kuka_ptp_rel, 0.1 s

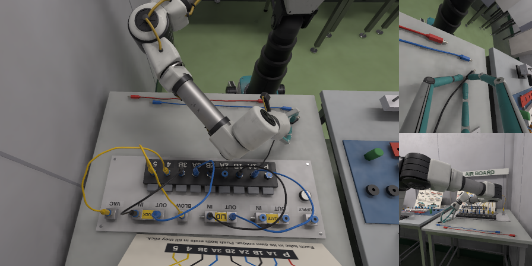R joints 71 52 -87 91 -58 75 144, 434 -82 16, -39 59 -71, 53 77 36, 15, tips 0 -14 200, 12 7 200, -12 7 200. Torso joints 306. Base. Camera 762 -381 654, -43 0 -90, 3 100 -1

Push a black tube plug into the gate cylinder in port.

PTP_REL {A1 -0.08, A2 -0.05, A3 -0.02, A4 -0.10, A5 -0.02, A6 -0.04, A7 -0.09}
GRIP(6.8)
SET_thumb({thumb_x 0.0, thumb_y 3.0, thumb_z 0.1})
SET_index({index_x -3.0, index_y -2.0, index_z 0.0})
SET_middle({middle_x 3.0, middle_y -1.0, middle_z 0.0})
